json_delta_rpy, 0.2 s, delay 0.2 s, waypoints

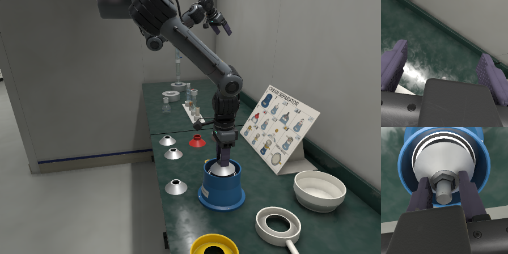R 290 -531 157, 0 0 -100, -1 -100 0, 37. L 574 334 501, 61 25 -75, 40 -92 2, 94. Base. Camera 18 -1290 642, 19 89 -41, 98 -21 -2

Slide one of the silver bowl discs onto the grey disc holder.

{"right": {"position": {"x": 0.7, "y": -0.1, "z": -6.1}, "grip": 0.37}, "left": {"position": {"x": 0.0, "y": 0.1, "z": 0.0}, "rotation": {"roll": 0.1, "pitch": -0.1, "yaw": -0.4}}, "base": {"forward": 0.1, "left": 0.3, "turn_left": 0.0}}
